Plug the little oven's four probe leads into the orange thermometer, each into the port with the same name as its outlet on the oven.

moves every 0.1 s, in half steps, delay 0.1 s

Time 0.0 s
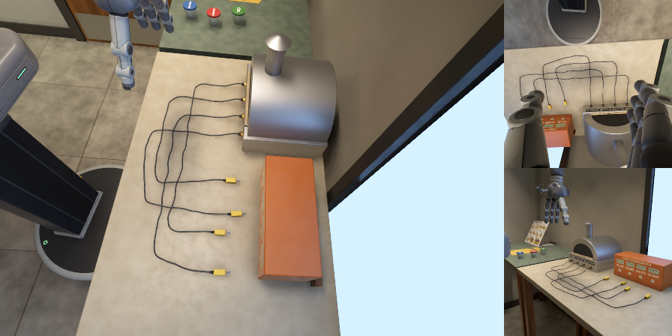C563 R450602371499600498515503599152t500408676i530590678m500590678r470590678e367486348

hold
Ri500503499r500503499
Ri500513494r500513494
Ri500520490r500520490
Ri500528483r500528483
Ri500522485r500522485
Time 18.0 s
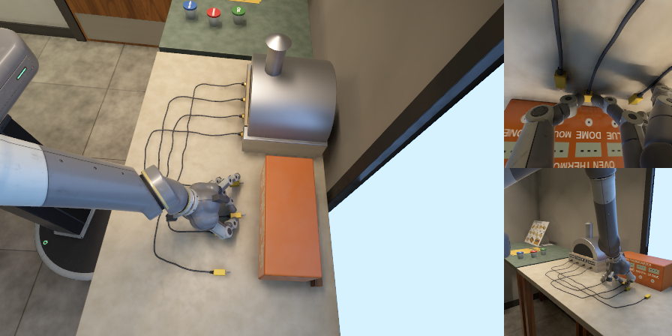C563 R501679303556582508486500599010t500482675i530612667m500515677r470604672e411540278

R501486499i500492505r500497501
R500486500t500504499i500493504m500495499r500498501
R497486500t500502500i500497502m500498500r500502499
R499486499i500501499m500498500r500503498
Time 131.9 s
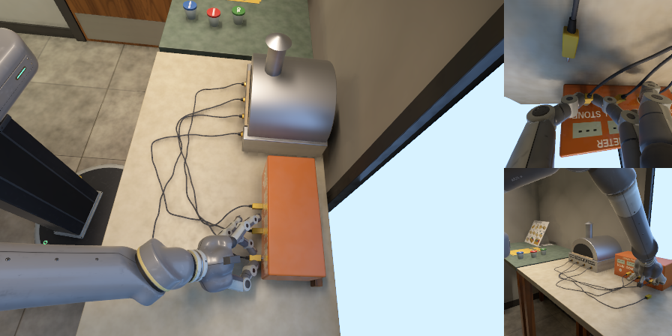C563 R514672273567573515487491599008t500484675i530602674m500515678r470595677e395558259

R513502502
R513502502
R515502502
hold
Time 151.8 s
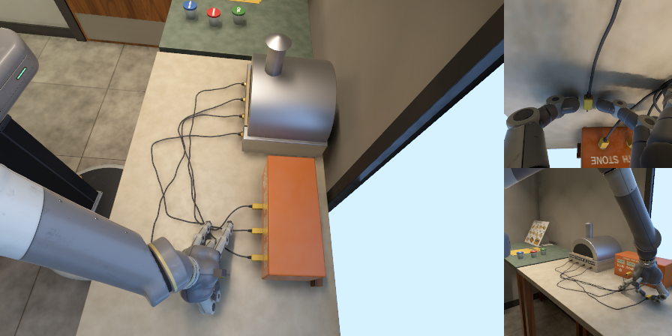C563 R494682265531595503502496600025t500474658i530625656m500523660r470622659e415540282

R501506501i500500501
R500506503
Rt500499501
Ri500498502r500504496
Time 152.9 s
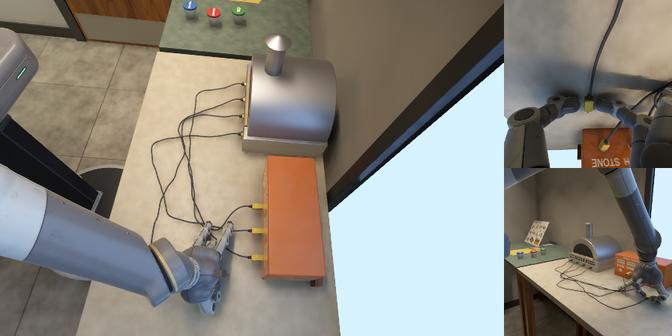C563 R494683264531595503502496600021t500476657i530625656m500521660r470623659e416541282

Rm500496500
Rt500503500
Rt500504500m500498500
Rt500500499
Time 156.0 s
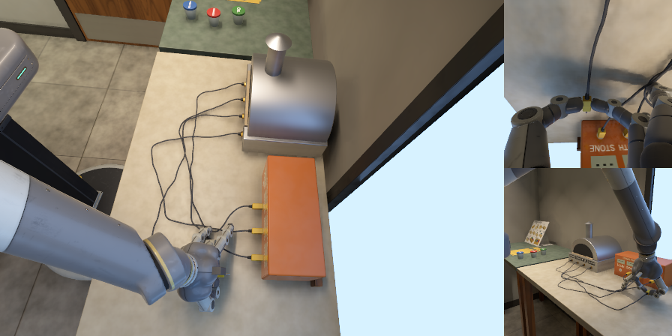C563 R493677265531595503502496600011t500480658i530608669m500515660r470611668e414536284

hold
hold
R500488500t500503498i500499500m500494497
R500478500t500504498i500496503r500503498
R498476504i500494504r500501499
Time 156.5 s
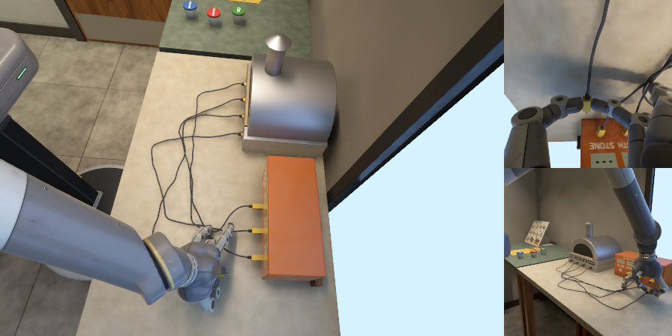C563 R493675265531595503502496600011t500480658i530608669m500514660r470611668e413535284

R497480508i500494504
R501482516501498501500i500494503r500499501
R500486524501496501500r500496503
R498490534500496500500i500496502r500495503
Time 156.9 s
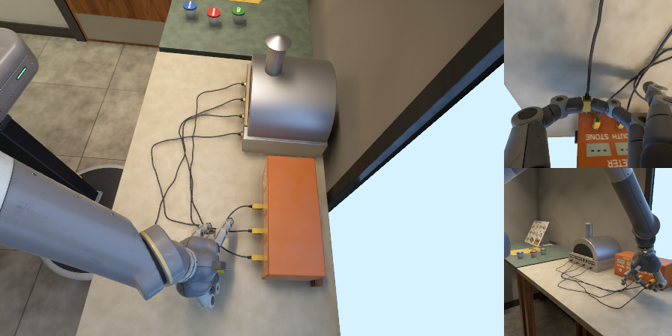C563 R493671268530595504501496600010t500480658i530601673m500514660r470611668e412531286

R498492540501496499500r500498501
R501494543503496500500
R502498541501496501500r500498501
R505498544501496501500
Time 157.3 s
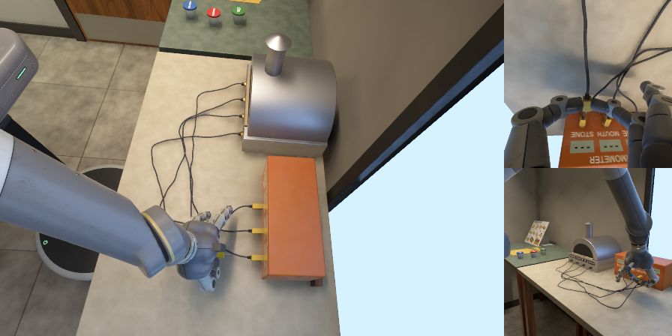C563 R493669276530595505498495600010t500480658i530598675m500514660r470608670e412528288

R503496545501496499500r500496502
R503498545501496499500r500496502
R503500545501496501500
R508500547501496501500r500496502
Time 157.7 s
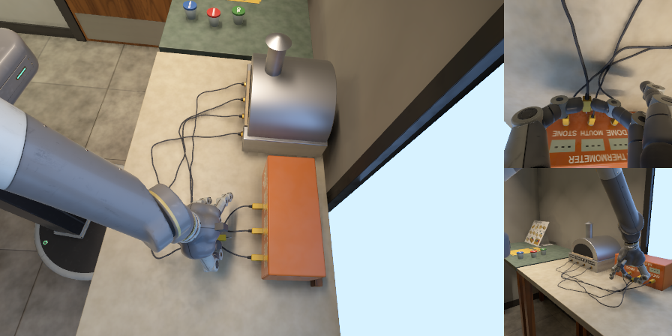C563 R493669287530595507495494600010t500480658i530598675m500514660r470603672e413526292

R509498549
R507498550500498500500
R508500547r500497501
R511502544
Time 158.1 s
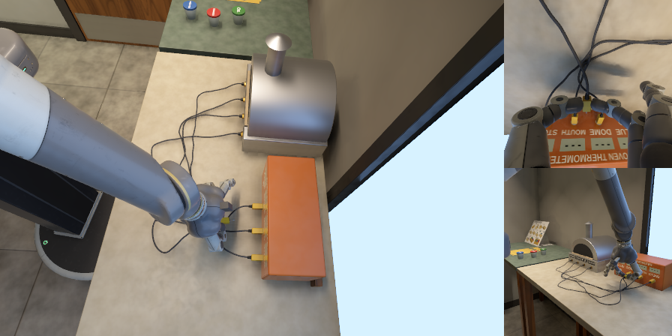C563 R495669297530595508493494600010t500480658i530598675m500514660r470600674e416525297

R511502544501502499500e518496532
R509504546501504499500
R511506544500504500500i500499500m500493497
R513506545500504500500m500494497
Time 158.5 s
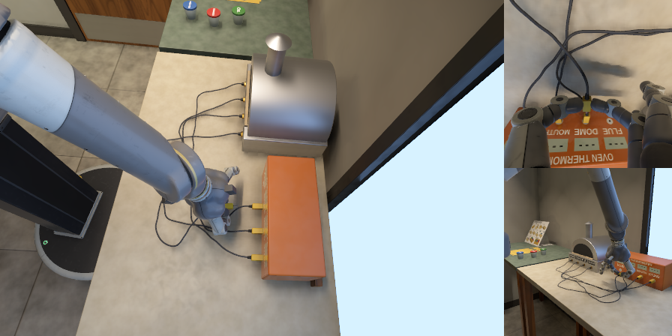C563 R497669307530595508495493600010t500480658i530598675m500514660r470598675e420524304

R513506542500504500500
R512508537
R512508535499504501500
R515508535499506501500
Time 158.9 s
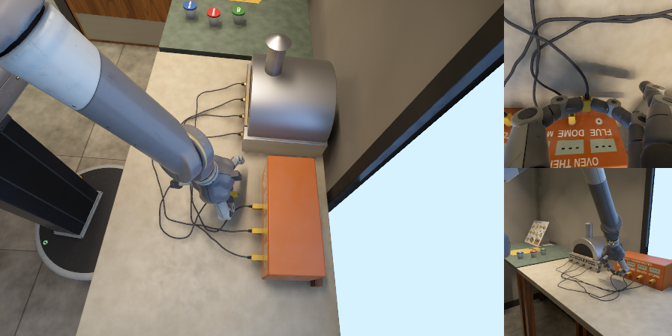C563 R500671316530595507497493600010t500480658i530597675m500514660r470598675e424524311

R518506535500506500500
R521506529499506499500
R526508523499506499500
R527506518500504500500
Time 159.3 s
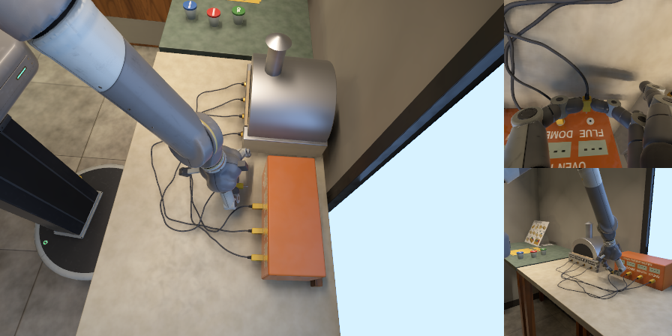C563 R505673323531595505502494600010t500480658i530597675m500514660r470598675e428526319

R525504513500504500500
R521504505
R520504501
R513502499
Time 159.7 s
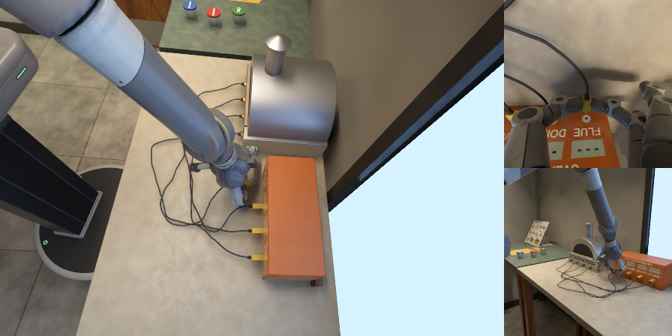C563 R510674326531595504505494600010t500480658i530597675m500514660r470598675e431528324

hold
hold
hold
hold
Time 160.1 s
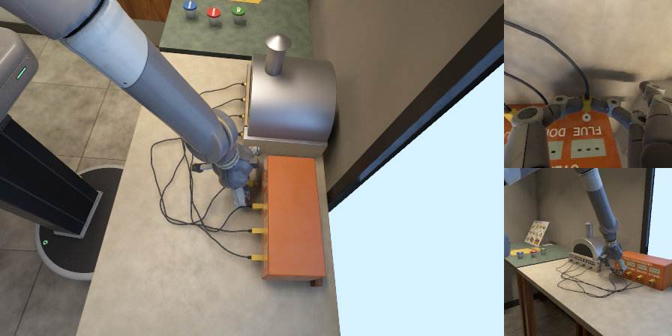C563 R511674326531595504505494600010t500480658i530597675m500514660r470598675e432529324

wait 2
R501498501t500505498m500492496r500499500
R504498502i500499501r500498501
R507500502i500498501
R507500502r500498501
R506500500
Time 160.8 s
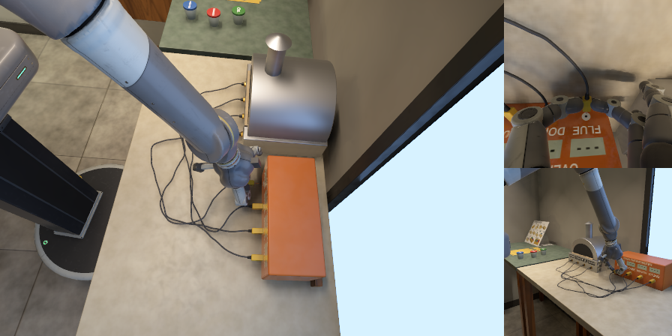C563 R512674326531595504505494600010t500481658i530597675m500514660r470596675e432530324

R506500500
R506500500
R507500499
R506498500
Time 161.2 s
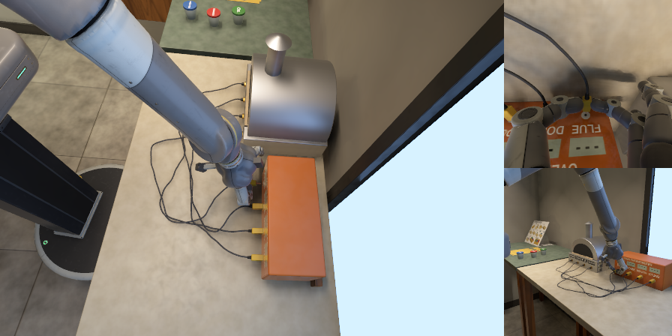C563 R513674326531595504505494600010t500481658i530595676m500514660r470595676e433530325

R506498500
hold
hold
hold
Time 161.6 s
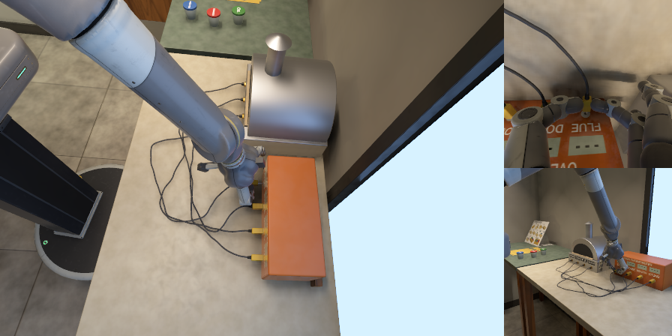C563 R515674326531595504505494600010t500481658i530595676m500514660r470595676e433531325

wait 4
R499500499
R500500497
hold
R501502499
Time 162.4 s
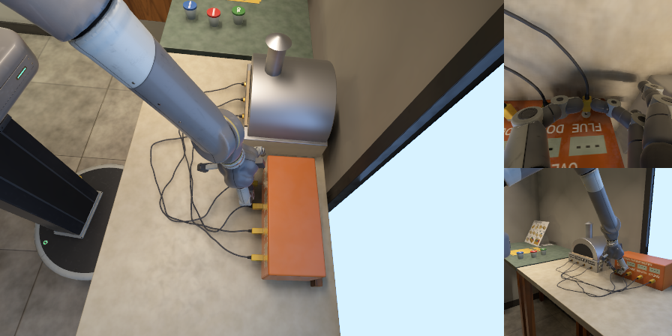C563 R515674326531595504505494600010t500481658i530595676m500514660r470595676e433531325

R503502500
R506500500
R506500500
R504500499
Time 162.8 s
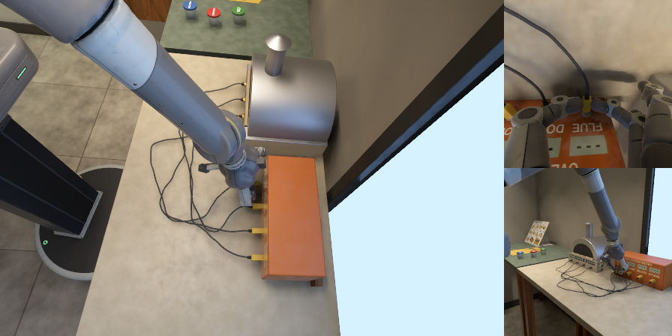C563 R515674326531595504505494600010t500481658i530595676m500514660r470595676e434531325

R504500499
R506500500
R506500500t500506497m500491496
R507500499t500507497m500489495
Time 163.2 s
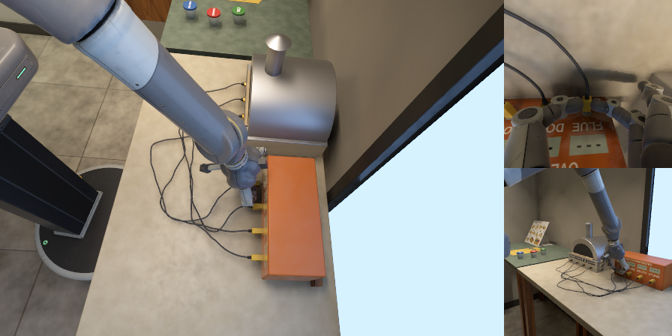C563 R516674326531595504504494600010t500481658i530595676m500514660r470595676e434532325

Rt500508496m500488494
R506500500t500508496m500486493
Rt500509495m500484491
Rt500510495m500483491
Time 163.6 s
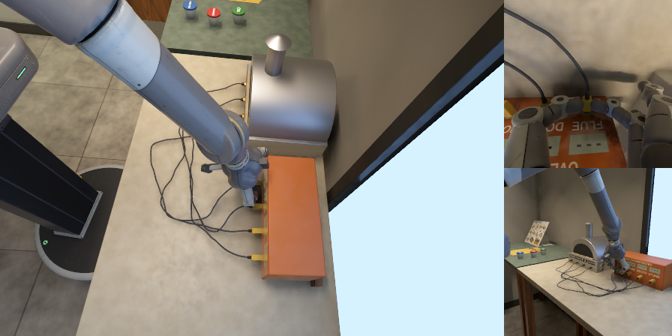C563 R517674326531595504504494600009t500481657i530595676m500514660r470595676e434532325

Ri500499500
hold
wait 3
R503502500t500513493m500480488
Rm500479487
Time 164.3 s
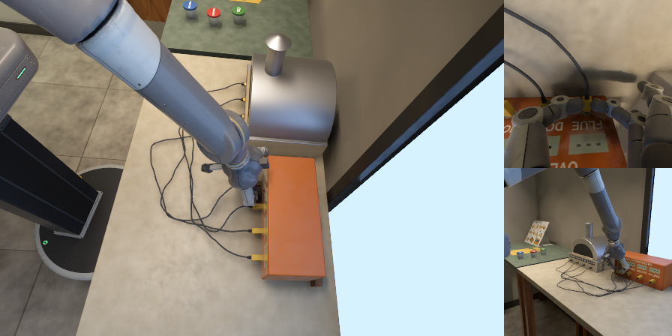C563 R517674326531595504505494600009t500481657i530594676m500513660r470595676e434532325

R504500499t500514493m500478487
R507500499
R508502500
R508502500
